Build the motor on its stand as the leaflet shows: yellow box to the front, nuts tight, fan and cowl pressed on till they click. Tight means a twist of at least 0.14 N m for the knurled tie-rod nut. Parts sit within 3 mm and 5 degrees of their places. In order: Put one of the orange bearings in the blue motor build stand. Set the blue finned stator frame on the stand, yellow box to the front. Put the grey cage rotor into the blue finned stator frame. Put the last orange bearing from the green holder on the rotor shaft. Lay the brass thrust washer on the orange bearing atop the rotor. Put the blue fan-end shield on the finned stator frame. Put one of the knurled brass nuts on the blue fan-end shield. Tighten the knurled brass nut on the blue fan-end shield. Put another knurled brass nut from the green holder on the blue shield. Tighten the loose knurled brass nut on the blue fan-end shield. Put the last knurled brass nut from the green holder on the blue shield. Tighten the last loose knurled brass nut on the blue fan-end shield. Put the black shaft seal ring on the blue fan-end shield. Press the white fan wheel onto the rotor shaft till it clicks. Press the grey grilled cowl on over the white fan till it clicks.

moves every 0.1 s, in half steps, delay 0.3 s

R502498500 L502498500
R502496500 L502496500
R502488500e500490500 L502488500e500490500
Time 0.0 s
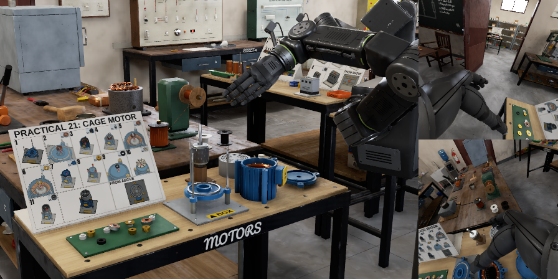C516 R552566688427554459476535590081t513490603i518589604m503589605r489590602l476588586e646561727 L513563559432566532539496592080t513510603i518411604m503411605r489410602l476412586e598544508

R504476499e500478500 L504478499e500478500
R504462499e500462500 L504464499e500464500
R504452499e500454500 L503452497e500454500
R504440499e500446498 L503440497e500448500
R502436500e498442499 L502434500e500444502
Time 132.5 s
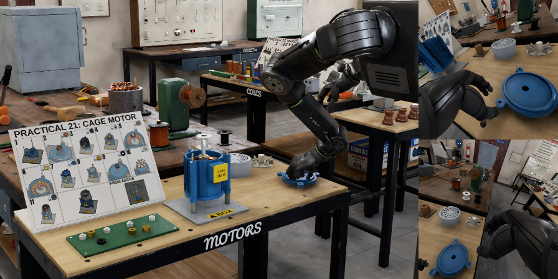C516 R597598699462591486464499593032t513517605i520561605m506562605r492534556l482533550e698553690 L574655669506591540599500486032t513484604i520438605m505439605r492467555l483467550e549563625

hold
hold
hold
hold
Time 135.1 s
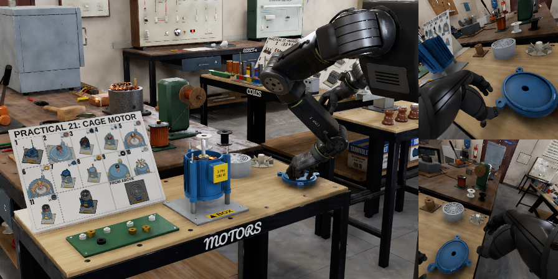C516 R597616700463591482456500590032t513517605i520561605m506562605r492534556l482533550e698563686 L574655669506591540599500486032t513484604i520438605m505439605r492467555l483467550e549563625

R501620496
R501620498
R501614498e467554473
R501582496
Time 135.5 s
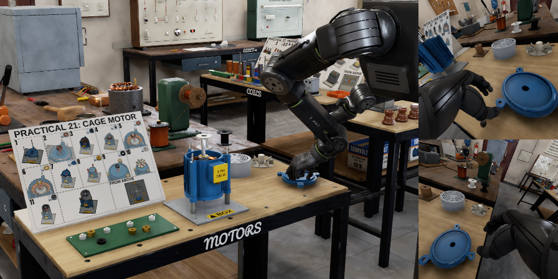C516 R597637700463591482456500590032t513517605i520561605m506562605r492534556l482533550e694573682 L574655669506591540599500486032t513484604i520438605m505439605r492467555l483467550e549563625

hold
R500512498
hold
hold
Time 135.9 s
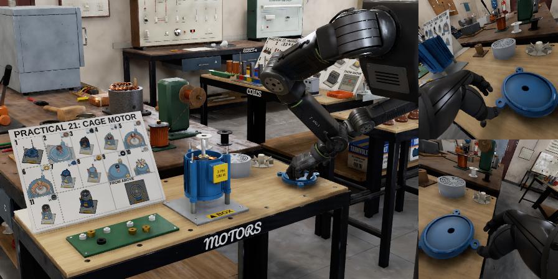C516 R597654700463591482456500590032t513517605i520561605m506562605r492534556l482533550e690580679 L574655669506591540599500486032t513484604i520438605m505439605r492467555l483467550e549563625

hold
R493510496 L499510504
R488520494500498500500 L500522508500498500500
R486528493 L501530512
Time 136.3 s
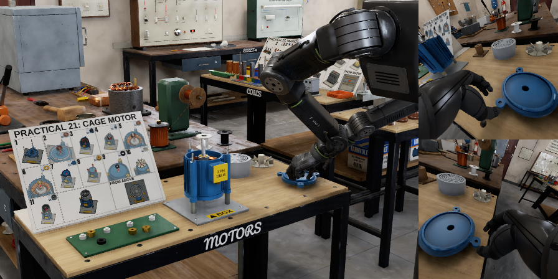C516 R597655700463591482456500590032t513517605i520561605m506562605r492534556l482533550e690580678 L574655669506591540599500486032t513484604i520438605m505439605r492467555l483467550e549563625

R488528493 L500530510e514532491
R488526493 L502526510e511534485
R490524492 L502524508e509532484
R492516494 L501516506
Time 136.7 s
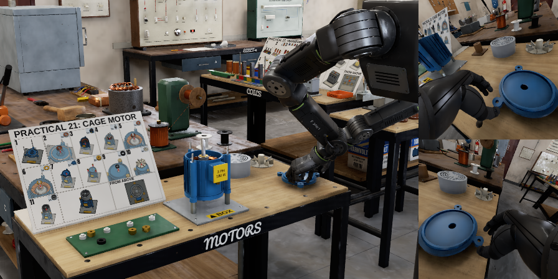C516 R595660700463591482456500590032t513517605i520561605m506562605r492534556l482533550e687583677 L574660671505592540599500487032t513484604i520438605m505439605r492467555l483467550e551567624

hold
hold
hold
hold
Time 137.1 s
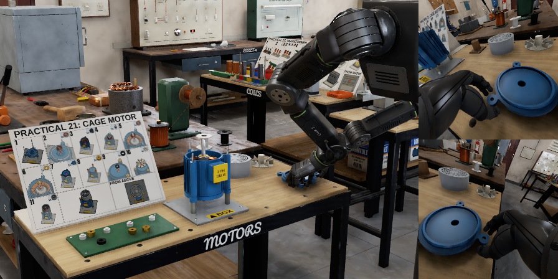C516 R594663699463591482456500590032t513517605i520561605m506562605r492534556l482533550e684585676 L574663672505592540599500487032t513484604i520438605m505439605r492467555l483467550e552571622

Rt500506500i500495500m500495500 Lt500495500i500505500m500504500
hold
Rt500505500i500494500m500495500 Li500505500m500504500
Rt500505500i500494500m500495500 Lt500496500i500505500m500504500
Rt500504500i500494500m500495500 Lt499496500i500505500m500504500
Rt499500500m500495500 Lt499496500i500505500m500504500
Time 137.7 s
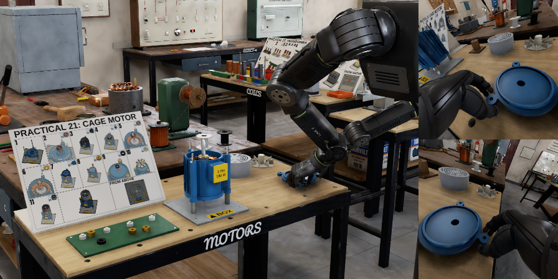C516 R594663699463591482456500590022t513522605i520557606m506557605r492534556l482533550e684585676 L574663672505591540599500487024t513479604i520443605m505442605r492467555l483467550e552571622

Ri500499499m500495500 Lt500501500m500504500
Rt500500499m500495500 Li500500499m500505500
Rt501513496i499493498m500497498r500500499l500500499 Lt501493498i499504498m500502499
Rt502522493i498489497m499494496r500500497l501500498 Lt502481494i499509497m500505497r500500498l500500498
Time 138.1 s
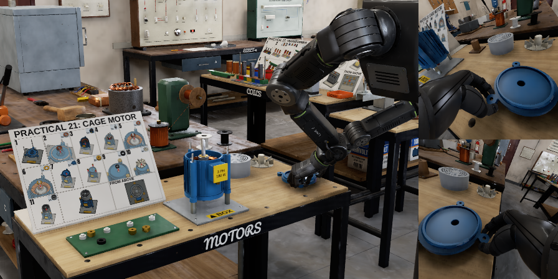C516 R594663699463591482456500590017t513523605i520553606m506552605r492534556l482533550e684585676 L574663672505591540599500487017t512477605i520447606m505447605r492467555l483467550e552571622

Rt502520494 Lt502478493i498510497m500507496
Rt502521493i498488496m499493496r500500498l501500498 Li498510497r500500497l500500498
Rm500493497r500500498l500500498 Lm499507497l500500498
Rt502521493i498487496r500500498l500500498 Li499511497r500500498
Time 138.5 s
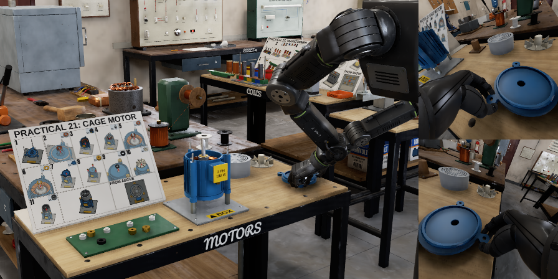C516 R594663699463591482456500590013t513525604i520552606m505550604r492534553l483533549e684585676 L575663672505591540599500487014t513475604i520448605m506448604r492467554l482467548e553571622

Rt502521492r500500498l500500498 Lr500500498l501500498
hold
R500486498t502522492i498486495m500492497r500500498l500501498e506500509 L500486498t502480493i498511496m500508497r500500498l500500498
R500464498t502523491i497485494m500491496r500500498e514490517 L500464498
R499438502502502500500t502524490i497484494r500500498l500501498e520478524 L497438505502502500500t502480492i497512495r500499498l500500498
R500418510502508501500t502527488i497483493m499490494r500501498e522466526 L491418516502508501500t502477491i497514495m500509496l500499498
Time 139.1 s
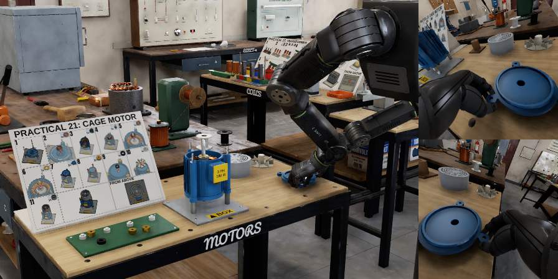C516 R594663699463591482456500590013t513526604i521553606m505550605r492534550l482533545e685585676 L574663672505592540599500487013t513474604i521448606m505449604r492467550l483467545e552571623

R500406518502512501500e522464524 L486406530503514503500t503475490i497515494m500510495
R500398527503516503500i497482493l500501499e520464522 L482398539503518503500t503475489i497516494m500511495r499499499
R499394531503518503500m500490495r500501499e515464521 L478394546505518503500l500499500
R498392533503520503500e511464522 L478392548505520503500
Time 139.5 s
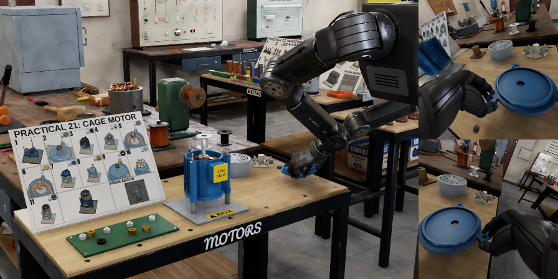C516 R594651701463591484459499591012t513527604i521553606m505549604r492534548l482534543e689580680 L574651675506591540599501483013t513474604i521448606m505449605r492466548l482466543e547563625

R497392531503520503500e507464521 L478392548505520503500
R497392531503520503500e503466522 L479392550503520503500r500499499
R497394531505520503500e501466520 L479392550503520503500
R495394532505520503500 L479392552505522503500
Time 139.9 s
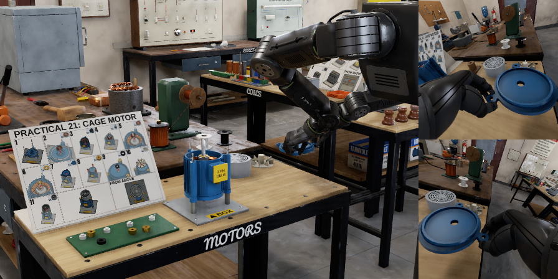C516 R593633707459591490470497595012t514527604i522553606m506549604r492535547l482535543e691574683 L570633683509591541596503472013t513474604i521448606m505449605r491465548l482465543e540548626

R495394532505520503500 L479392552505522503500
R495392530503520503500 L479392550505522503500
R495412524503516503500 L483410541505516503500
R497444513 L489442523502510501500
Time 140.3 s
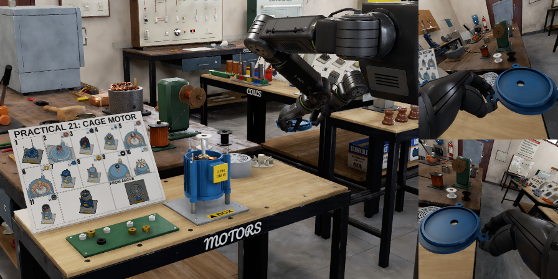C516 R593615713457590497482495598012t514527604i522553606m506549604r492535547l482535543e691569687 L567616692513590542592505461013t513474604i521448606m505449605r491464547l482465543e536535625

hold
hold
Rt501526489i495481492m499491496r499501500 L500498498
hold
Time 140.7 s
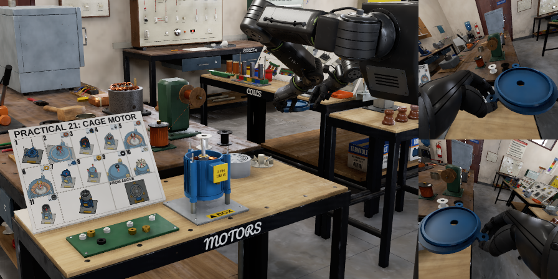C516 R592604716456590501489494599012t514527604i522553606m506549604r492535547l482535543e690566688 L565604698515590541589506454013t513474604i521448606m505449605r491464547l482465543e535527623

hold
B499505500
B498513500
B496522499
L494496491502500500500 B494531499
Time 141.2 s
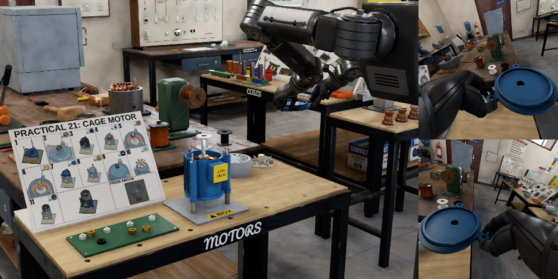C516 R592604717456590501489494599012t514527604i520553606m505549604r491536547l482535543e690566688 L565604698515590542588506454013t513474604i521448606m505449605r491464547l482465543e534527623

R494496491502500500500 L494496491 B492541499
B491549500
R499496494 B490555499
Rt500525489 B489560499
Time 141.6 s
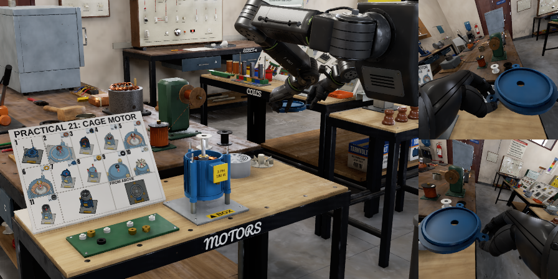C516 R585604710456590501489494599012t514527604i520553606m505549604r491536547l482535543e681566679 L558604691515590541588507454013t513474604i521448606m505449605r491464547l482465543e525527614

Lt502476490i496517493 B488565499
B488568499
B487570499
B487571499
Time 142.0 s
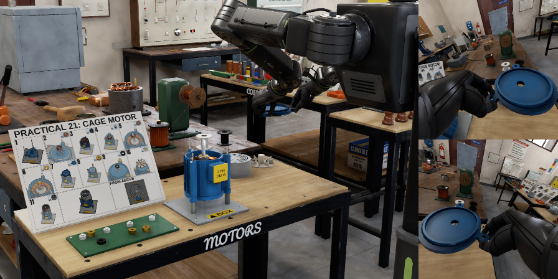C516 R568604693456590501490493599012t513527604i520553606m505549604r491536547l482535543e663566662 L540604674515590542588507453013t513474604i521448606m505449605r491464547l482465543e507527597

B487571499
B488569498
B488565499
B489561499
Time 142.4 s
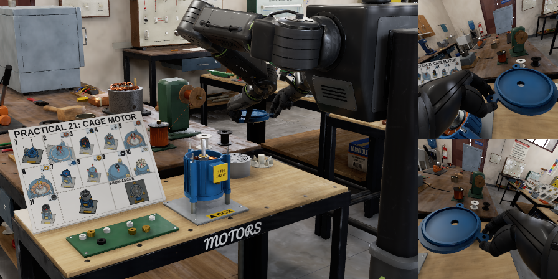C516 R546604672456590502490493599012t513527604i520553606m505549604r491536547l482535543e642566641 L519604654515590542588507453013t513474604i519447606m505449605r491464547l482465543e486527577

B490555499
B492548499
B493540500
B494532500
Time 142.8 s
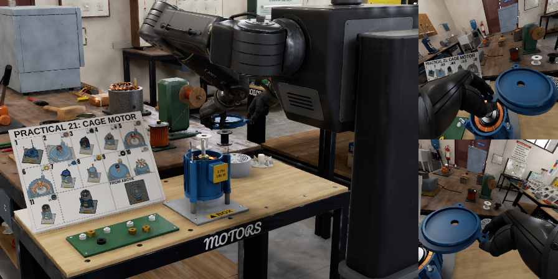C516 R527604653456590502490493599012t513527604i520553606m505549604r491536547l482535543e623566623 L500604635516589542588507453013t513474604i519447606m505449605r491464547l482465543e467527559

B495523499
B497513499
Lt501476490
Rt499525490i497480492
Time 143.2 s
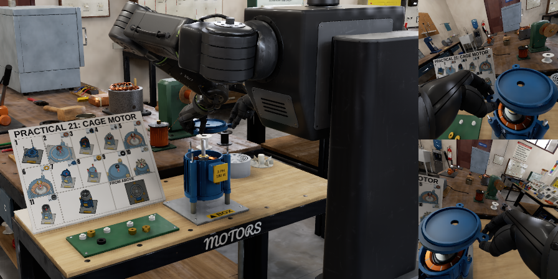C516 R515604642456590502491493599012t513527604i520553606m505549604r491536547l482535543e613566613 L488604624516589542588506453013t513474604i519447606m505449605r491464547l482465543e457527549

hold
hold
hold
hold
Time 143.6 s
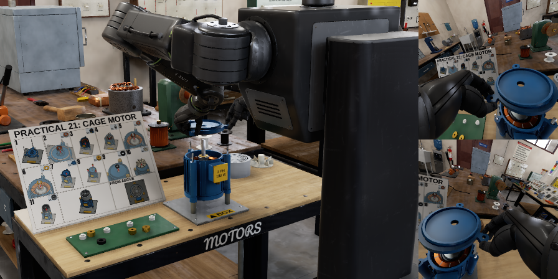C516 R515604641456590502491493599012t513527604i519553606m505549604r491536547l482535543e612566612 L487604623516590542588507453013t513474604i519447606m505449605r491464547l482465543e456527549

hold
hold
hold
R496506491500498500500 L497506488500498500500
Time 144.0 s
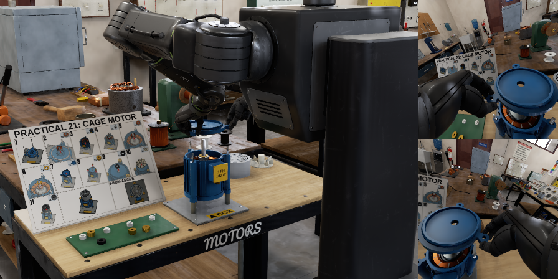C516 R514604641456590502491493599012t512526604i519553606m505549604r491536547l482535543e612566612 L487604623516590542588507453013t513474604i519447606m505449605r491464547l482465543e456527549

R492514483 L493514479
R492514481 L493514479
R495508487502498500500 L495508487
Lt500476490
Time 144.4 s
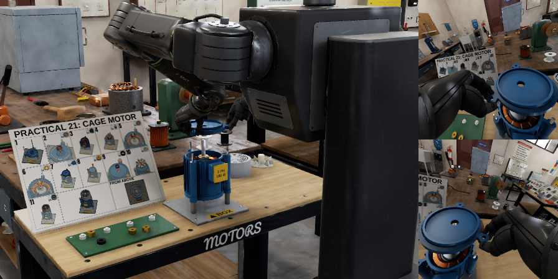C516 R514605641456590502490494599012t512526604i519553606m505549604r491536547l482535543e612567612 L487605623516590542588507453013t513474604i519447606m505449605r491464547l482465543e455527548

hold
hold
hold
R501502498 L499502496
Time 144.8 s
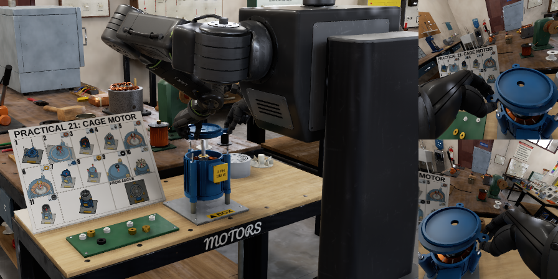C516 R513607639456590501489493599012t512526604i519553606m505549604r491536547l482535543e612567611 L486607621515590542588506454013t512474604i519447606m505449605r491464547l482465543e455528548

R501506498 L500506498
R501510498 L500510498
R501510498 L500512498
R500512498 L499512496
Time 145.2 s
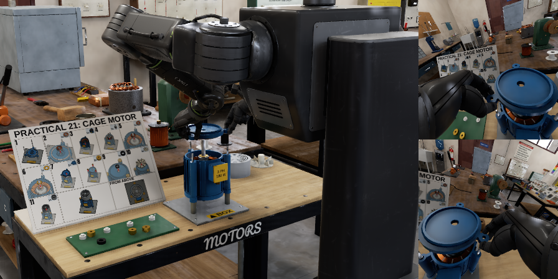C516 R514607639456590501489493599012t512526604i519553606m505549604r491536547l482535543e612568611 L486607621515590542588506453013t512474604i519447606m505449605r491464547l482465543e455529548

R499512496 L501512496
R499512496 L499512496
R501512496t499525489m500492496 L499512496
R501512498 L499512496
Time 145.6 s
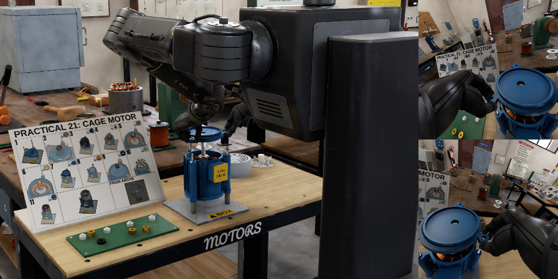C516 R513610640456590501489493599012t512526604i519553606m505549604r491536547l482535543e612569611 L486610621515590542588506454013t512474604i519447606m505449605r491464547l482465543e455530549

R501512498 L501512496e496520499
R501510498 L501512496e495528495
R500510498 L499512496e495532495
R499510496 L497510497e495524495
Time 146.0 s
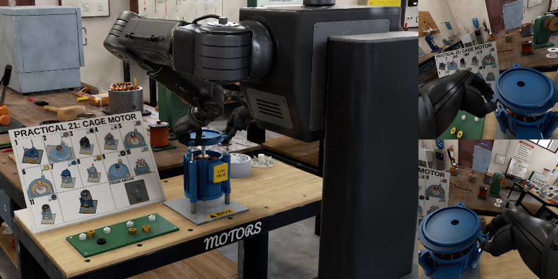C516 R514612639456590501489493599012t512526604i519553606m505549604r491536547l482535543e611570610 L486612621515590542588506453013t512474604i519447606m505449605r491464547l482465543e456533549

R499512496 L499512496
R501512496 L499512496
R501512498 L501512498
R501512498 L501512498
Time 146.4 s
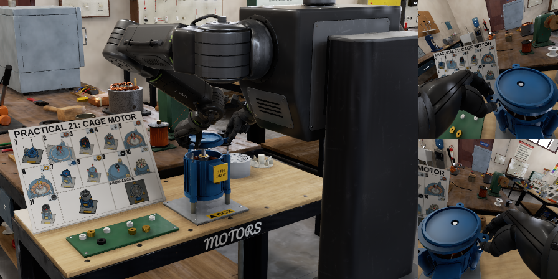C516 R513615639456590501489493599012t512526604i519553606m505549604r491536547l482535543e611571610 L486615621515590542588506454013t512474604i519447606m505449605r491464547l482465543e455537548

R501512498 L499512496
R499510496 L499510496
R499512496 L499512496
R499512496 L499512496
